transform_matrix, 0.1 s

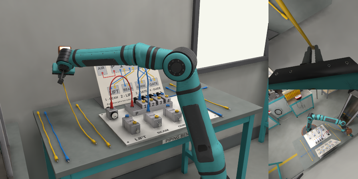R 703 592 208, 79 16 -59, -5 98 19, 12. Camera -724 596 623, 90 -27 -35, -29 -96 -3
matrix: -0.609 -0.052 0.792 0.703 0.121 0.980 0.157 0.592 -0.784 0.191 -0.590 0.208; gripper: 0.012

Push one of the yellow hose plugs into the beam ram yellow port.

matrix: -0.587 0.089 0.805 0.678 0.465 0.850 0.246 0.602 -0.663 0.519 -0.540 0.298; gripper: 0.000
